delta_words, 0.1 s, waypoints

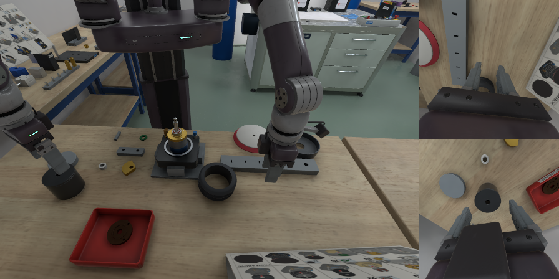R -388 369 316, 1 100 1, 87 -1 -50, 88. L 165 403 314, 0 100 0, -6 0 -100, 36. Base. Camera 499, 1 68 73, 100 -2 0

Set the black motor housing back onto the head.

R left 8 down 31 near 1 tipnear 1 open 6 L right 0 ccw 1 B500500500
